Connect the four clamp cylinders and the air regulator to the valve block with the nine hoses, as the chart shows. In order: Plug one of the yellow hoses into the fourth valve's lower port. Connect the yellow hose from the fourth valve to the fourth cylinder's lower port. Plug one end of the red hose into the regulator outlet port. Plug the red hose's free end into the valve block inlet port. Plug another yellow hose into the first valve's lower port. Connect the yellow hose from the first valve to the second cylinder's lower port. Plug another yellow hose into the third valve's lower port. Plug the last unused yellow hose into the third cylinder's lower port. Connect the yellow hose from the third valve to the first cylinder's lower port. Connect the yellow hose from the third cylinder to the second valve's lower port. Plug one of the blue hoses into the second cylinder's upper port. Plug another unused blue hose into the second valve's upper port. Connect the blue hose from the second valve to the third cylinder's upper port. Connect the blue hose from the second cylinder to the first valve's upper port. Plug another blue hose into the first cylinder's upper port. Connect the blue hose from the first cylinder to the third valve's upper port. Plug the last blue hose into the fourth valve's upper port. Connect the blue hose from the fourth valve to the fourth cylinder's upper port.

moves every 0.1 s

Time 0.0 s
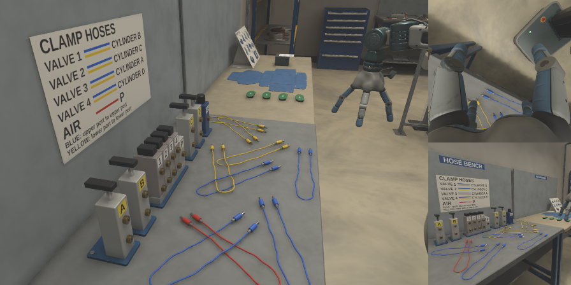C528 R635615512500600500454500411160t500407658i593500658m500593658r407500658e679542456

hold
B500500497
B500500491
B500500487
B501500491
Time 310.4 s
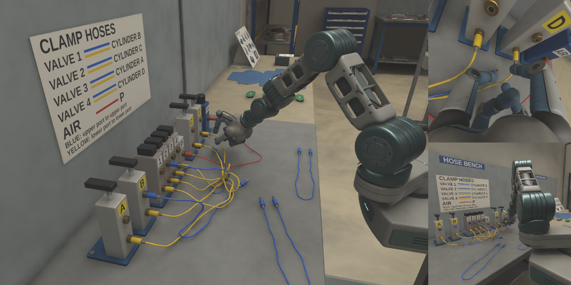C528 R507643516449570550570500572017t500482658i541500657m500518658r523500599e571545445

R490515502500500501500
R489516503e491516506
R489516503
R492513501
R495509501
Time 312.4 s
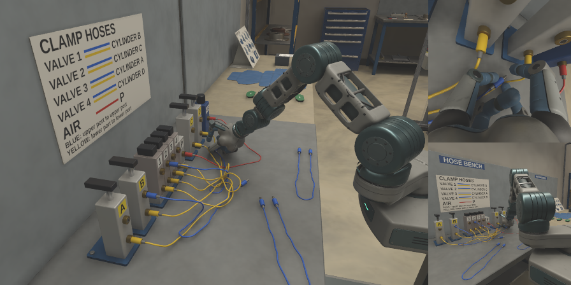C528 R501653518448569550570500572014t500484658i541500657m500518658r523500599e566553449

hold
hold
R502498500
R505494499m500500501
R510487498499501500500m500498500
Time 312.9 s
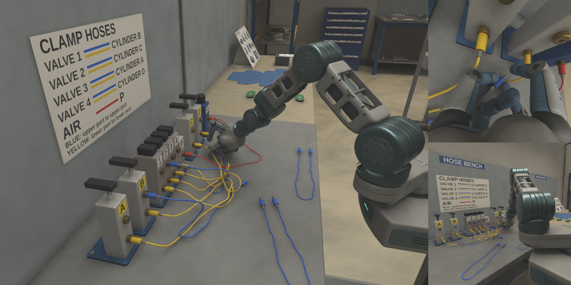C528 R502652517448569550570500572014t500485658i541500657m500518659r523500599e567552449

R515481497498503499500m500498499
R520482497495509498500t500501500
R523487497492515497500
R521492498492518496500
R520495498492519496500
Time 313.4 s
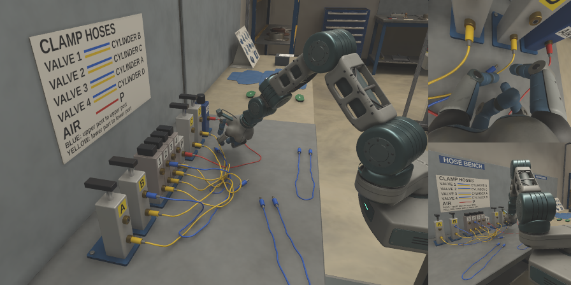C528 R513644516460576552582504558011t500486657i541500657m500516658r523500599e571544442

R519497499493520496500
R519499499494520496500
R518501500495521496500
R517503500496521496500
R516509499498519497500
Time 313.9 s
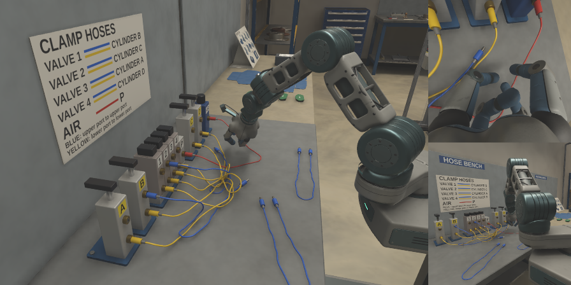C528 R523644516484583553597503524011t500486657i541500657m500516658r523500599e568543439

R514515499499516497500
R508516500500510498500
R503513501500504499500
R501510500
R500507500
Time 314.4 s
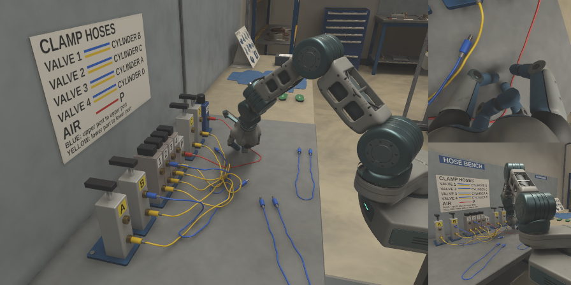C528 R527651515495584554600500509011t500486657i541500657m500516658r523500599e563548440

R500504500
hold
hold
hold
Rt500498500m500501500
Rt500497500m500502500
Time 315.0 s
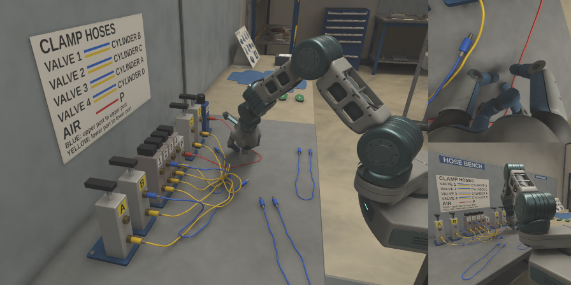C528 R527652515495584554600500509012t500485657i541500657m500516658r523500599e563548440

Rt500497500
hold
hold
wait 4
R500492500
R499482500
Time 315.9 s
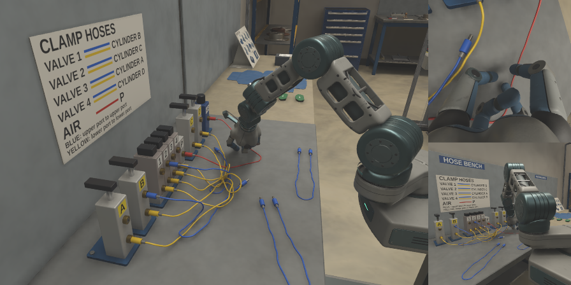C528 R527650515495584554600500509016t500482657i541500657m500518658r523500599e563547440

R498471499500497500500
R494466498501493501500
R487471497503484504500
R478481495506475506500
R473491494509470506500e517496495
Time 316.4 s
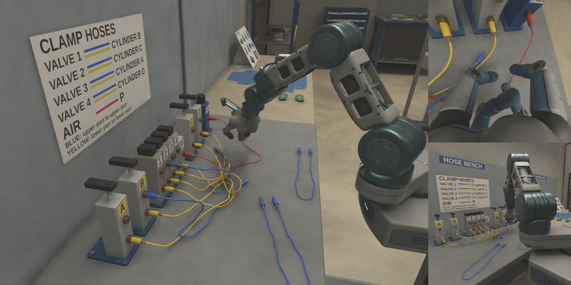C528 R520636514475579555593504536016t500482657i541500657m500518658r523500599e571539435

R471499493512470506500
R470505494515471507500
R470511495515474507500
R476515498510483505500
R483518501505492503500
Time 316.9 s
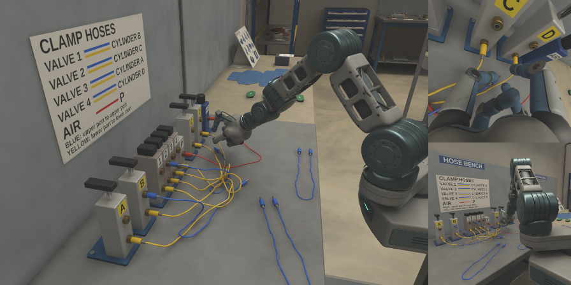C528 R505640512446564554571500571016t500482657i541500657m500518658r523500599e572544439

R490518504
R495517506
R497514506
R498512505
R499510504
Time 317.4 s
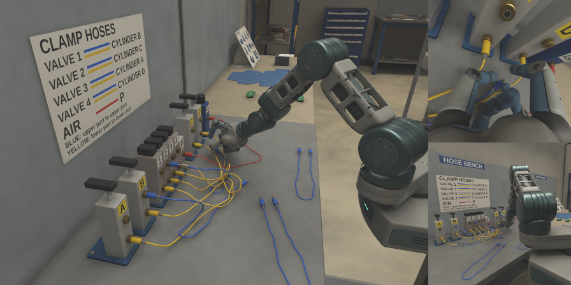C528 R502648514444563554570500572016t500482657i541500657m500518658r523500599e568550445

R501508504
R503507503
R503507503
R503507502
R503506501
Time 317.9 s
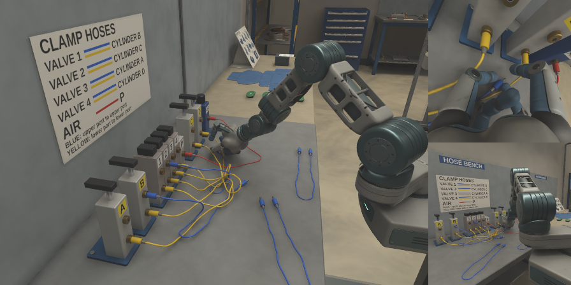C528 R503651516444563554570500572016t500482657i541500657m500517657r523500599e568553448

R503505500
R502504500m500501500
hold
R501503499m500502501
Rm500501501
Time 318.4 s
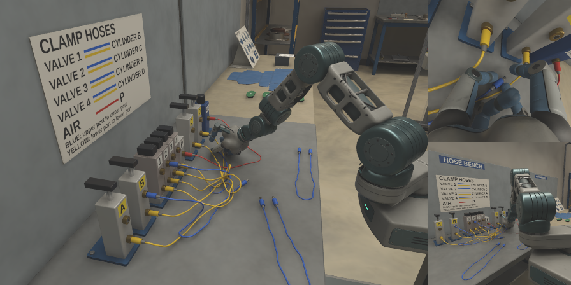C528 R504652516444562554570500572016t500482657i541500657m500517657r523500599e568553449

hold
hold
Rm500501500
hold
Rt500504500m500494500
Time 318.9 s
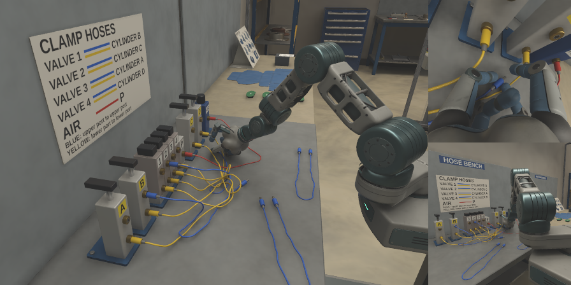C528 R504652516444563554570500572015t500483657i541500657m500517657r523500599e568553449

hold
Rm500494500
Rt500503500m500494500
Rt500504499
Rt500505498m500493499
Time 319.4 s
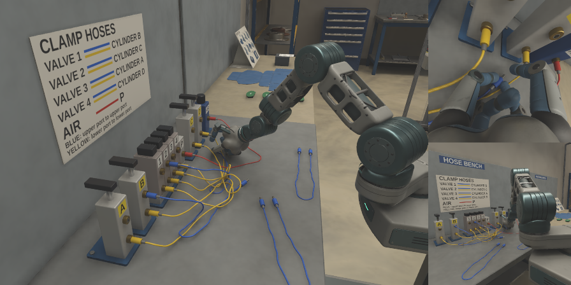C528 R504652516444563554570500572008t500485659i541500657m500513660r523500599e568553449

Rt500506497m500490497
Rt500507496m500488494
Rt500507496m500490495
hold
hold
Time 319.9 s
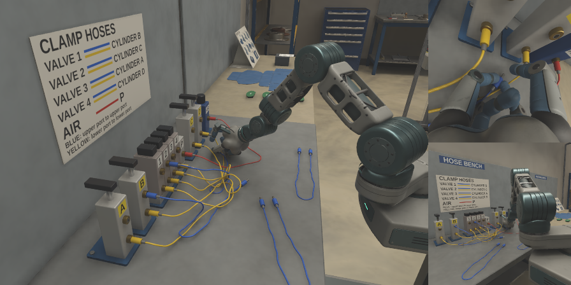C528 R504652516444563554570500572007t500486657i541500657m500512660r523500599e568553449

hold
R501499499499500499500t500500501m500498498
R502496498498500498500t500499501m500500499
R505490498497500497500
R507484498496500496500t500501499m500499498
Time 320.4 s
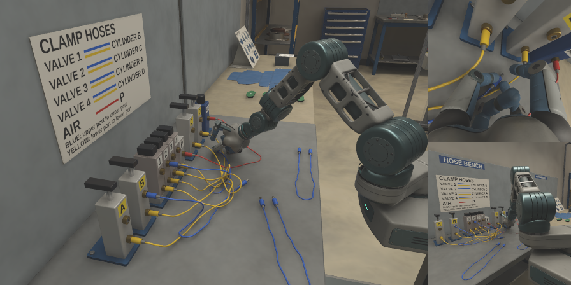C528 R505650515446566552570500572007t500486658i541500657m500512659r523500599e569551447

R507483499496500496500m500497498
R505487499497500497500
R502493500
hold
hold
R500500500t500496500m500505500
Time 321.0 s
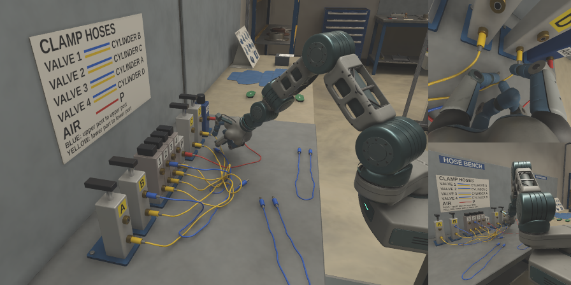C528 R507645515448569550570500572004t500487657i541500657m500509657r523500599e571546445

Rm500506500
Rm500506500
Rm500505500
Rt500499500
hold
